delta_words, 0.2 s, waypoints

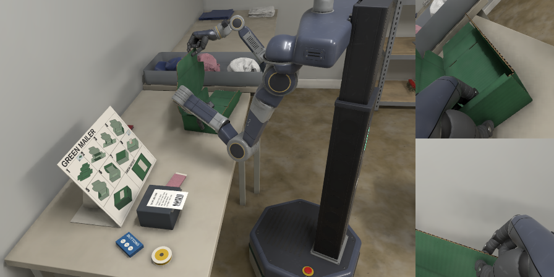R -111 517 1452, -52 78 -34, -85 -43 32, 0, tips 16 43 121, 16 57 123, 6 45 62, -11 43 56, -22 42 51. L -83 780 1252, 0 100 2, -39 2 -92, 3, tips 16 -45 121, 21 -63 125, 4 -63 124, -13 -63 121, -27 -63 108. Base. Camera 812, -4 56 83, 100 8 0

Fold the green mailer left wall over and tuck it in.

R right 10 down 8 near 4 tipaway 3 tipleft 8t500504499i501492498m500499501r500500499l501498501 L down 10 near 1 tipnear 1 close 3t502477487i499518493m500508497r500503499l500500500 B500500500
